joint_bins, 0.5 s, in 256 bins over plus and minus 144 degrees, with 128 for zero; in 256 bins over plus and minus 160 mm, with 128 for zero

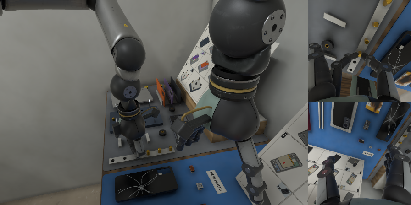R joints 120 47 -124 133 -68 8 82, 398 -221 193, 0 0 -100, 0 100 0, 126, tips 0 -75 145, 23 74 147, 0 74 147, -23 74 147. L joints 88 12 -118 115 -65 -14 -83, 356 36 27, 0 0 -100, -7 -100 0, 5, tips 0 13 144, 23 -96 135, 0 -10 146, -23 -99 132. Torso joints 755. Base. Camera 188 -349 464, 46 71 -53, 82 -57 -5

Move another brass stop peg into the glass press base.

128 128 128 128 128 128 128 255 128 128 128 128 128 128 128 128 128 128 128 128 129 129 129 129 127 129 129 0 128 128 128 128 132 131 128 128 128 128 136 133 128 128 128 128
